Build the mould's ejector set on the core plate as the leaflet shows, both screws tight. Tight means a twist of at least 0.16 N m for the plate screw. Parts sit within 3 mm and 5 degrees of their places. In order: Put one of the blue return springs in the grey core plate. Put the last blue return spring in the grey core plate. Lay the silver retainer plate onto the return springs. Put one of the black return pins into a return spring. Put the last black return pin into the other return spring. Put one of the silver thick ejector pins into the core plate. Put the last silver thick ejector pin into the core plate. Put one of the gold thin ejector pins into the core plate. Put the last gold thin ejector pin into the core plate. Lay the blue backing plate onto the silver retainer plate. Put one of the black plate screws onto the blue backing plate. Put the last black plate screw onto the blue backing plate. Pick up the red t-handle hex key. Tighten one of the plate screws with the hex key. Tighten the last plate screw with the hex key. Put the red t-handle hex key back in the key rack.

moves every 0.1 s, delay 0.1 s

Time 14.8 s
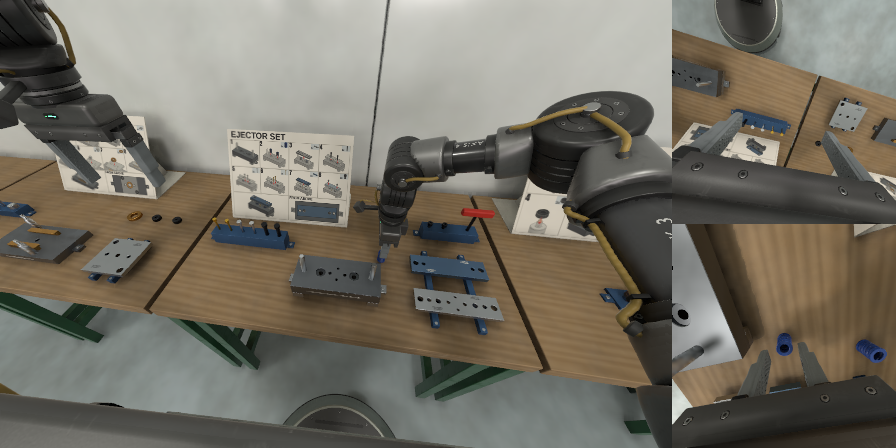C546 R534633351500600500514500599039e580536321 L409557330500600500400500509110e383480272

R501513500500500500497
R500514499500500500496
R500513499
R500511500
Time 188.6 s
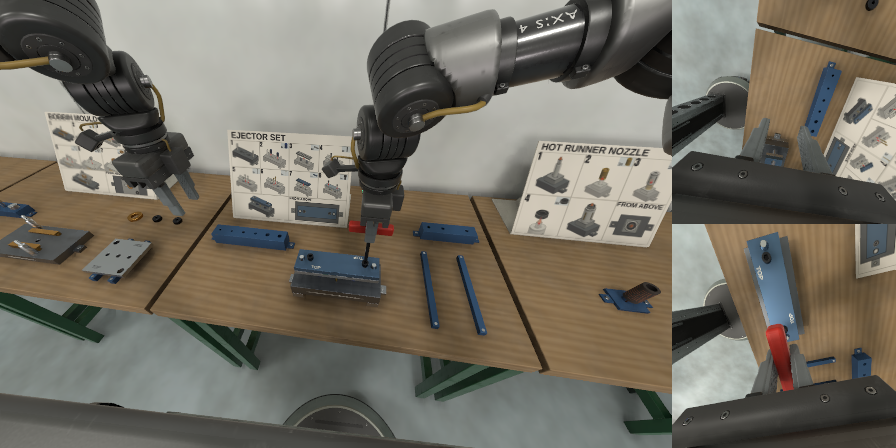C546 R517589327500600500514500599018e573501307 L422577337500600500515500599040e379498294

R501502499
hold
hold
hold
hold
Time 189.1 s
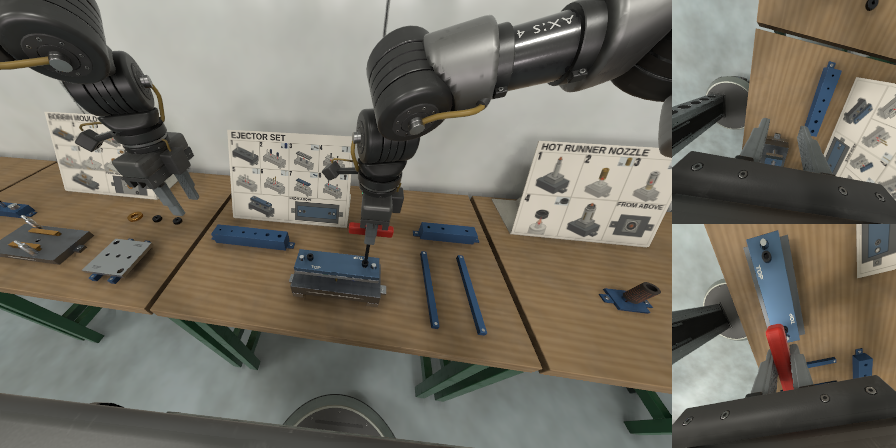C546 R517590327500600500514500599018e573501308 L422577337500600500515500599040e379498294

hold
hold
hold
hold
R500499500
hold
R500498500
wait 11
R500501500
hold
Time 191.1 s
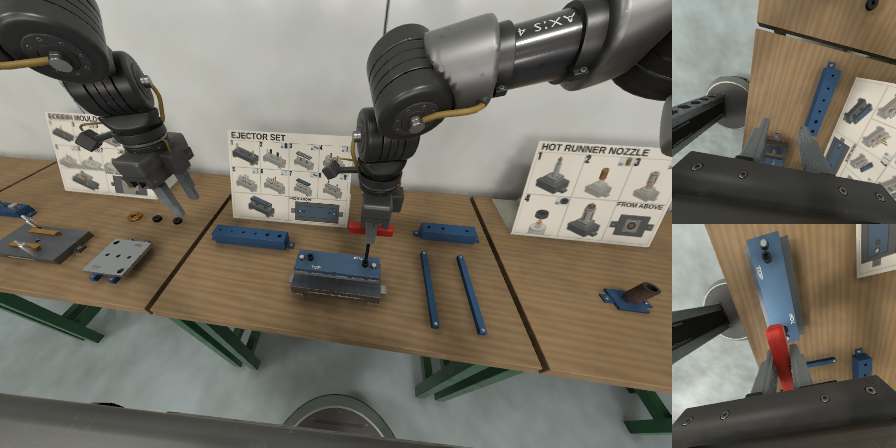C546 R517590327500600500514500599018e573501307 L422577337500600500515500599040e379498294

R500502499
hold
R500501499
R500501500
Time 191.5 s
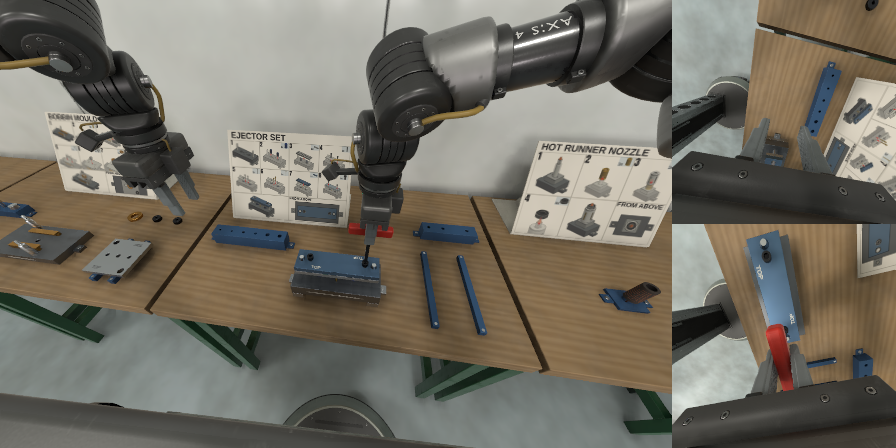C546 R517591327500600500514500599018e573502308 L422577337500600500515500599040e379498294

hold
R500501500
R500501500
R500502500
